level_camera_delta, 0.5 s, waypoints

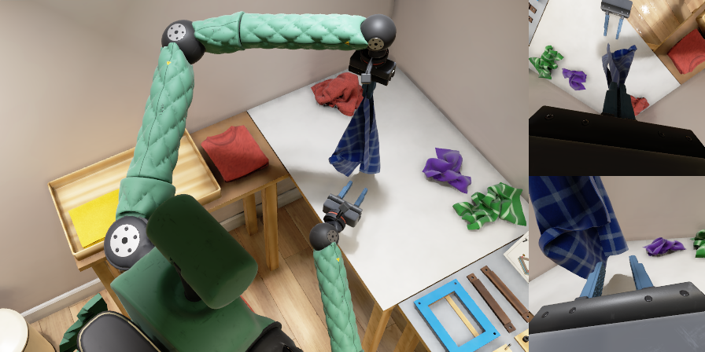R 238 1472 977, 55 2 84, 84 0 -55, 42. L 242 1128 1063, 0 100 0, -84 0 54, 2. Base. Camera 1620, -3 82 57, 100 4 0

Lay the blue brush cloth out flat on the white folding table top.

R496501511501507499500 L501500499500500500503 B500500500
